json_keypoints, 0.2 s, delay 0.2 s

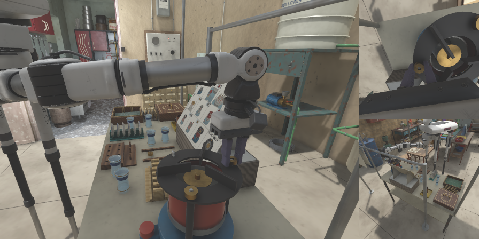R 916 -7 227, 0 0 -100, -84 -55 0, 24. Base. Camera 885 -407 471, -24 91 -35, 97 26 2
{"arm": {"points": [916.2, -7.3, 347.0, 934.2, 4.9, 227.0, 897.5, -19.3, 227.1]}, "base": [0.0, 0.0, 0.000]}

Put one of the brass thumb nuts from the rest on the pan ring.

{"arm": {"points": [916.9, -7.7, 348.0, 926.0, -11.0, 227.9, 907.4, -3.7, 228.0]}, "base": [0.0, 0.1, 0.000]}
